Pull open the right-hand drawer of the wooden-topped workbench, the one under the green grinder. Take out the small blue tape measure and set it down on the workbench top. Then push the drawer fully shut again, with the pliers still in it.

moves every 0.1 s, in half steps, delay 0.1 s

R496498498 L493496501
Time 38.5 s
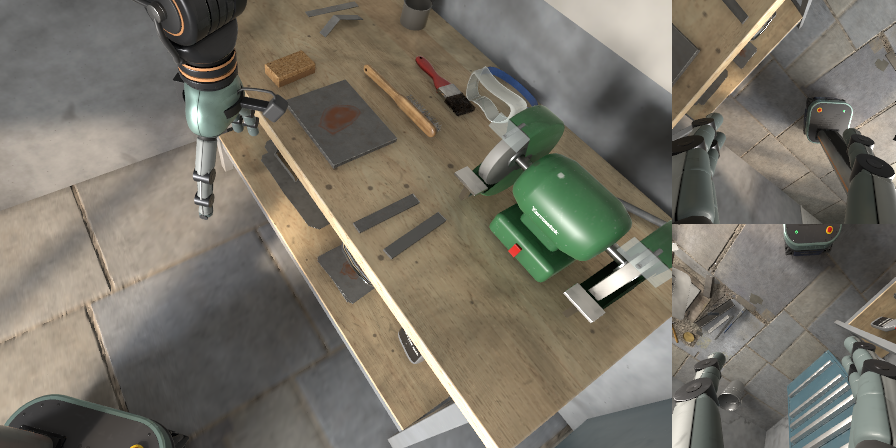C558 R499616161500600500523500597126t500425646i512574647m488574647e423575178 L475616348500600500477500403126t500575645i512426647m488426647e408537386

R496502498 L493500501
R496508498e503506500 L494508500e500512500
R497520500e503518500 L494518500e500522500
R497530500e503530500 L494528500e500534500
R499540499e503536500 L494536500e500544500
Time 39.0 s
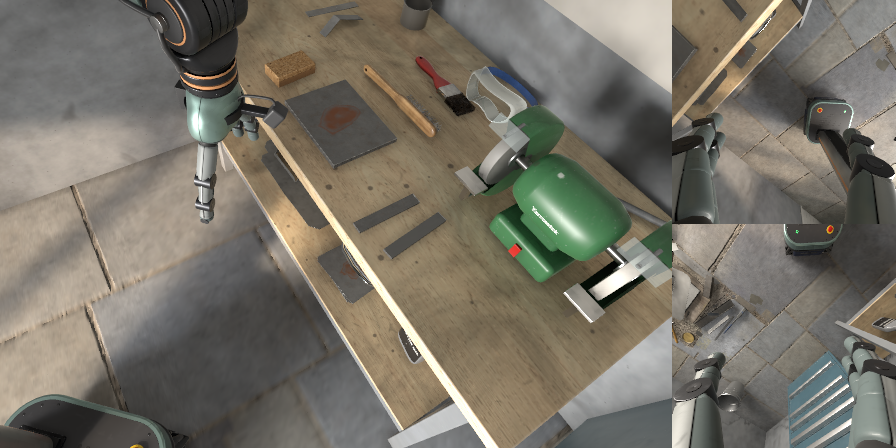C558 R499619161500600500523500597126t500425646i512574647m488574647e423577178 L475619348500600500477500403126t500575645i512426647m488426647e408539386

R497548497e501542499 L494546500e496558501
R496554498e500544500 L494554500e490582501
R496554498e500546500 L494552500e492578500
R497548500e500544500 L494544500e497554500
R497544500e503542500 L496542501e500550500
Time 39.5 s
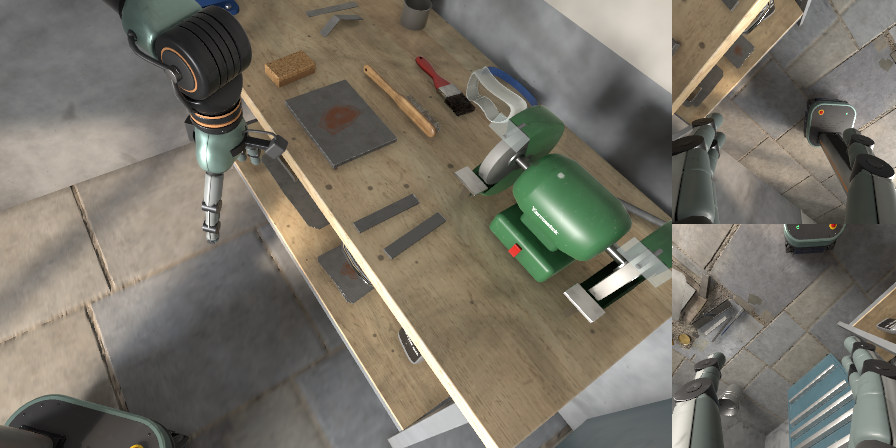C558 R499633161500600500523500597126t500425646i512574647m488574647e423589178 L475633348500600500477500403126t500575645i512426647m488426647e407555386

R496542498e501542499 L494542500e499550499
R496544498e501542499 L494542500e500546500
R496544498e501542499 L494544500e497556500
R496546498e501542499 L494546500e497556500
R496544498e501542499 L496542501e500546500
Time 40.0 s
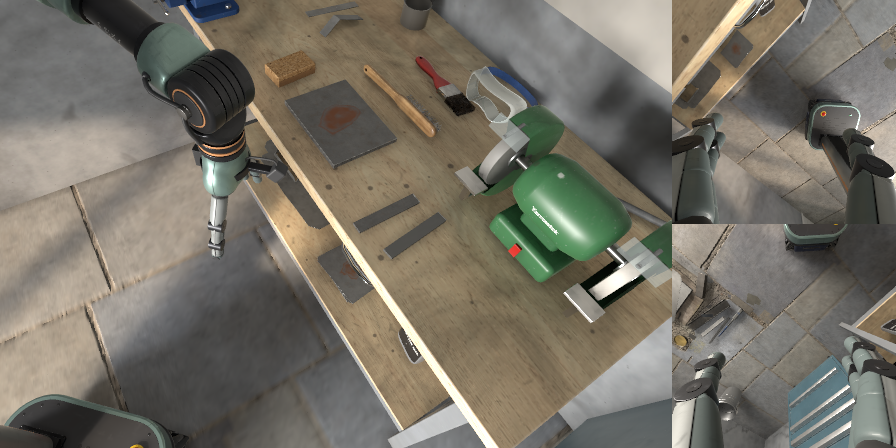C558 R499644161500600500523500597126t500425646i512574647m488574647e423601178 L475644348500600500477500403126t500575645i512426647m488426647e407568386

R499544499e501540499 L496542501e500548500
R499546499e501542499 L494544500e497556500
R496546498e501544499 L496544498e499552499
R496544498e500544500 L496544498e500548500
R496546498e500544500 L494544500e500550500
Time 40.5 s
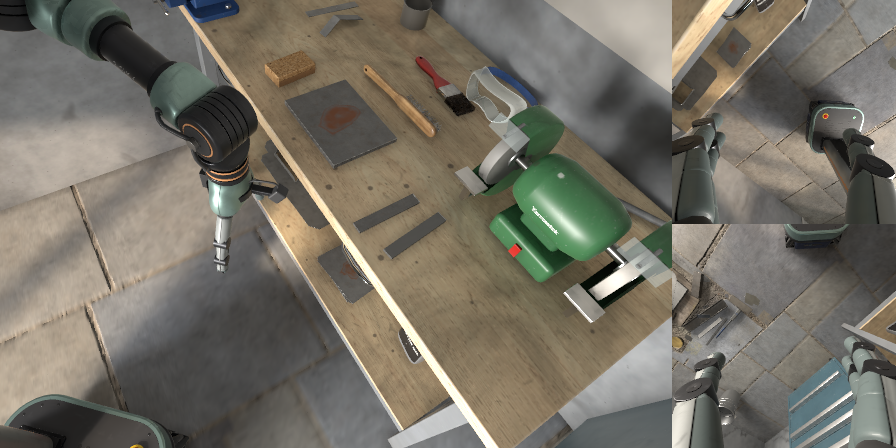C558 R499657161500600500523500597126t500425646i512574647m488574647e423614178 L475658348500600500477500403126t500575645i512426647m488426647e407580386

R497544500e503542500 L494542500e500546500
R497538500e503540500 L496536501e506526500
R497530500e504538499 L496530501e508510500
R499518499e503524500 L494516500e506508500
R497508497 L494506500
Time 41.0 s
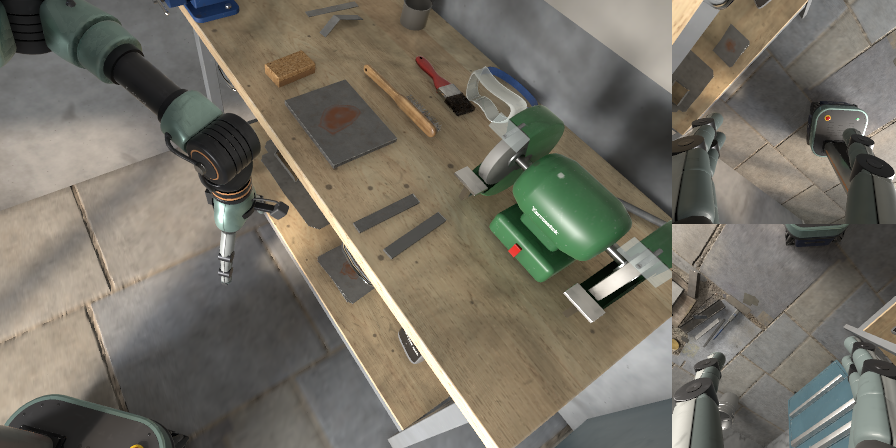C558 R499668161500600500523500597126t500425646i512574647m488574647e423626178 L475668348500600500477500403126t500575645i512426647m488426647e408589386

hold
L493498501
hold
R497500500
Lt500497500i500504500m500504500
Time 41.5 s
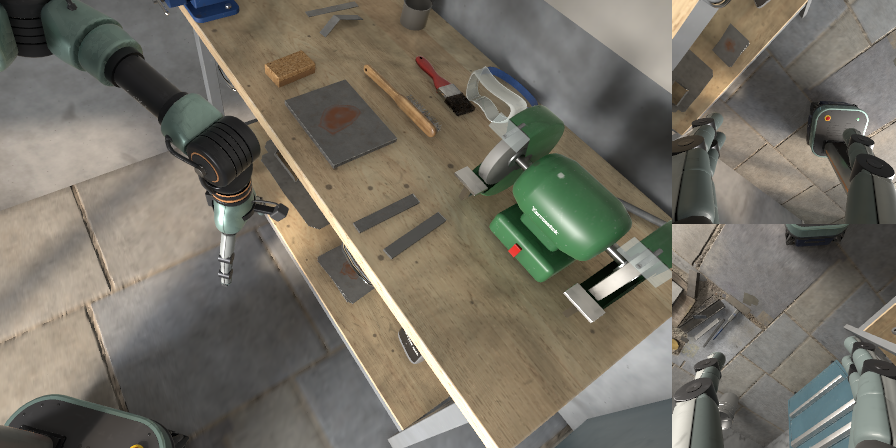C558 R499668161500600500523500597126t500425646i512574647m488574647e423627178 L475669348500600500477500403126t500575645i512426647m488426647e408590386

L501502499497496497500t500488500i500512500m500512500
L509508498495492494500t500488500i500512500m500512500
L520518498489486488500t500490500i500511500m500511500e496512501
L527526497485480484500t500493500i500511500m500511500e497504500
L533532498483476481500t500494500i500511500m500511500e496516501
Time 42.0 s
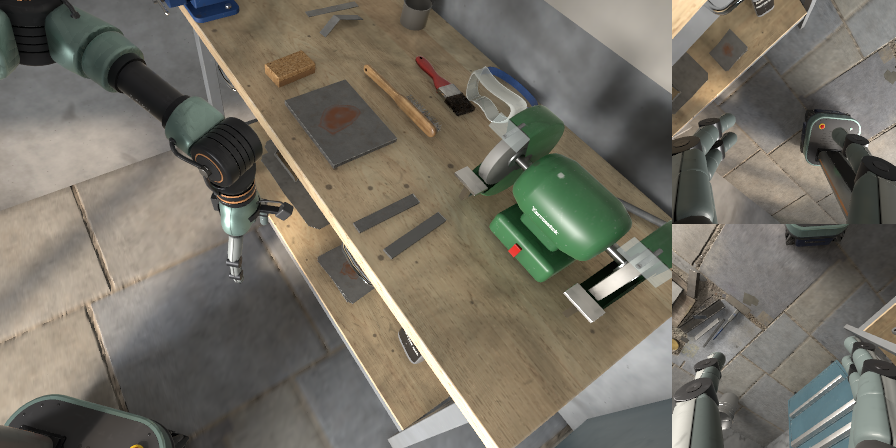C558 R499668161500600500523500597126t500425646i512574647m488574647e423627178 L479672348506600495484496401104t500562646i512440647m488440647e407593386

L534534496481472479500t500494500i500511500m500511500
L533534498481472479500t500494500i500511500m500511500
L534532499478472479500t500493500i500511500m500511500
L534532499478474479500t500492500i500511500m500511500
L530530500478474479500t500491500i500512500m500512500
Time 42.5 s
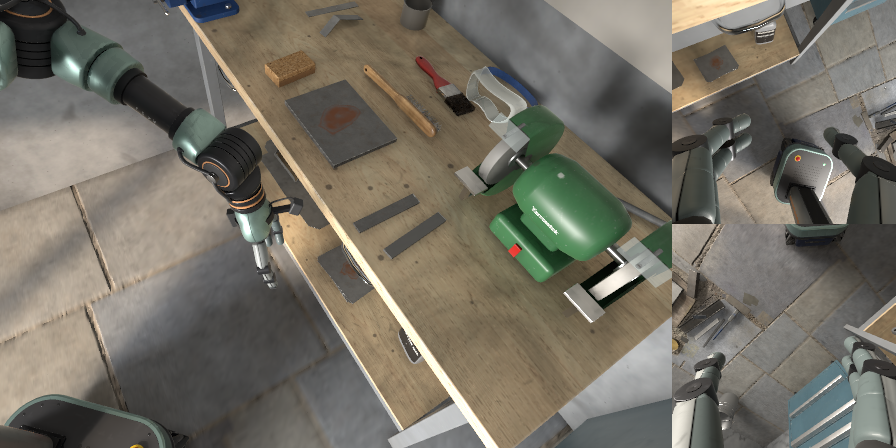C558 R499668161500600500523500597126t500425646i512574647m488574647e423627178 L489681347526595481507479403077t500552646i512457647m488457647e404599386

L530530500480472478500t500491500i500511500m500511500
L525528501480474478500t500491500i500505500m500505500
L524526503478474479500t500491500i500504500m500504500
L522524504478474479500t500489500
L521522503478474479500t500494499i500507499m500507499
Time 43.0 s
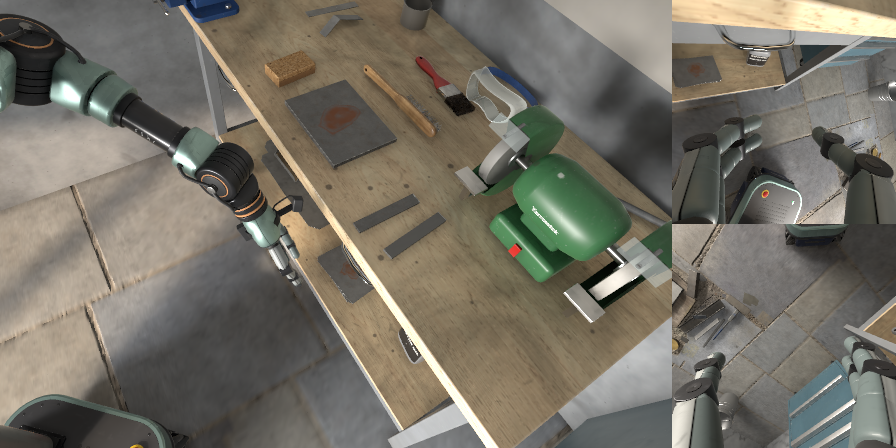C558 R499668161500600500523500597126t500425646i512574647m488574647e423627178 L498689347548583473523458412053t500538646i512468647m488468647e398610385

L520522504480474478500i500501500m500501500
L517520504480474478500t500494499i500504499m500504499
L514520506478474479500t500497500i500498500m500498500
L512518505478474479500
L512518505480474478500
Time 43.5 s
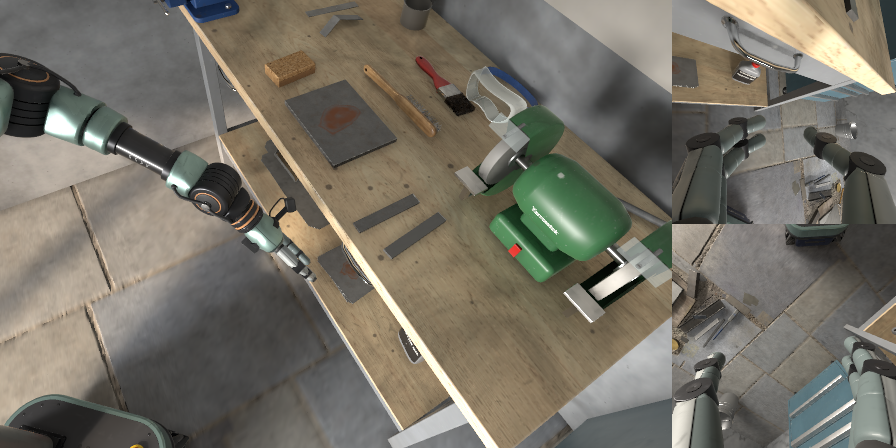C558 R499668161500600500523500597126t500425646i512574647m488574647e423627178 L504695349570566472532437430041t500530645i512472646m488472646e392623380

L512516505481474479500
L511516506480474478500
L510514505480474478500
L507514505478474479500
L507512505478474479500
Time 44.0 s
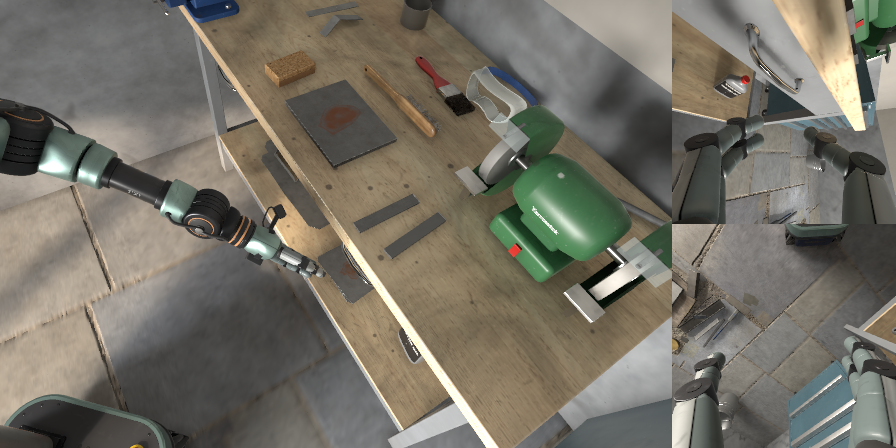C558 R499668161500600500523500597126t500425646i512574647m488574647e423627178 L507699350586546480532419451043t500531645i512470646m488470646e386637372

L508514506480474478500
L510512505481474479500
L508512503480474480500
L507512505478472479500
L507512505481474479500
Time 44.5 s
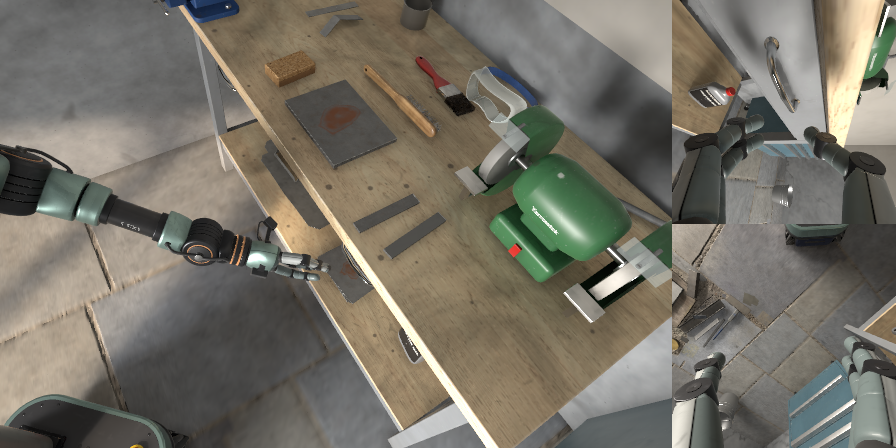C558 R499668161500600500523500597126t500425646i512574647m488574647e423627178 L510703352596527495525406475043t500531645i512470646m488470646e384648360

L508510503481474479500
L508508503480474478500
L508506503481474479500
L507504502483476481500
L506502500487482485500
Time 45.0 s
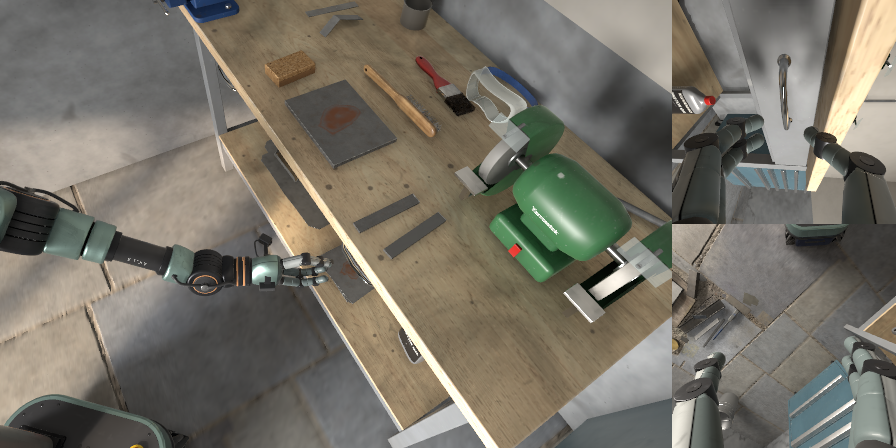C558 R499668161500600500523500597126t500425646i512574647m488574647e423627178 L513705354599509515509401495043t500531645i512470646m488470646e387657346

L503502500491488490500
hold
hold
hold
hold
hold
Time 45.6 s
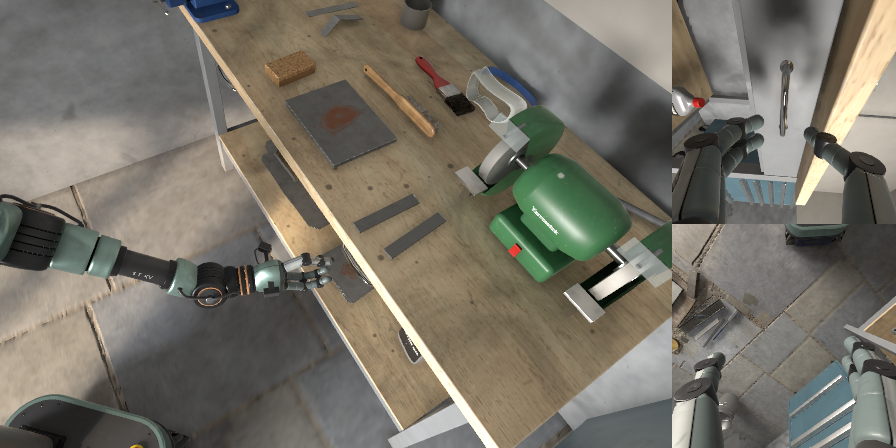C558 R499668161500600500523500597126t500425646i512574647m488574647e423627178 L514706354598504522503400502043t500531645i512470646m488470646e390659341

L497494500
hold
hold
hold
L513500502t500493500i500507500m500507500
L531502505t500497500i500502500m500502500
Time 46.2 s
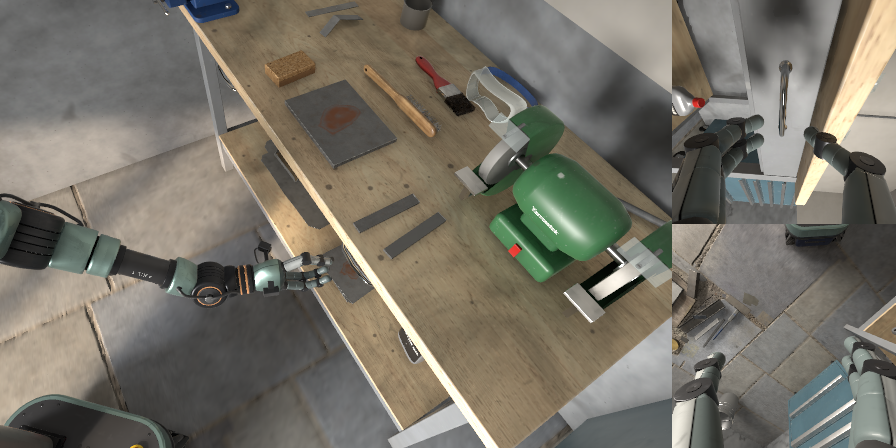C558 R499668161500600500523500597126t500425646i512574647m488574647e423627178 L514705354598504521503400502043t500531645i512470646m488470646e390659341

L549502510499500499500t500487497i500510498m500510498
L557502516t500495500i500505500m500505500
L554500519
L546500518t500499501i500503501m500503501
L532498514t500495499i500504499m500504499
